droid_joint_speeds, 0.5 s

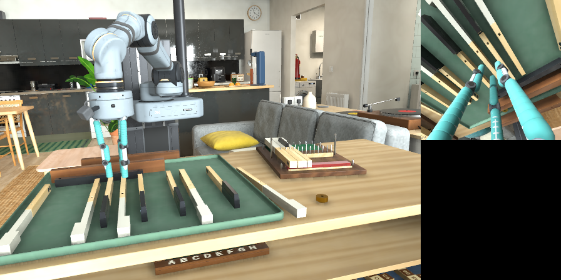R joints -5 38 55 59 -22 78 128, 617 -254 70, -1 0 -100, -7 -100 0, 31. Torso joints 720. Base. Camera 1402 -346 303, -89 40 -21, 41 91 -4

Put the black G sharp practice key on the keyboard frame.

[0.13, -0.10, 0.13, -0.18, -0.03, 0.08, 0.11, 0.76, 0.000, 0.000, 0.000, 0.000]
